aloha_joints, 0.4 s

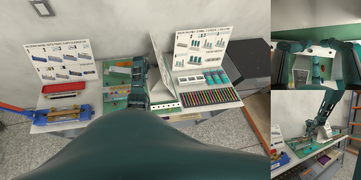R joints 10 33 58 -17 -57 -150, 609 -118 57, 0 3 -100, -82 58 2, 33, tips 0 -19 149, 17 10 148, -32 18 153. Torso joints 747. Base. Head -7 62. Camera 94 -8 823, 47 -6 -88, -12 -99 0
[0.178, 0.583, 1.019, -0.300, -0.987, -2.611, 0.23, 0.000, -0.019, 0.149, 0.017, 0.010, 0.148, -0.032, 0.018, 0.153, 0.747, 0.000, 0.000, 0.000, -0.121, 1.082]

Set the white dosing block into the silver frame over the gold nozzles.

[0.190, 0.661, 1.097, -0.180, -1.312, -2.295, 0.11, 0.000, -0.011, 0.145, 0.003, 0.001, 0.141, -0.001, 0.001, 0.140, 0.747, 0.000, 0.000, 0.000, -0.121, 1.082]
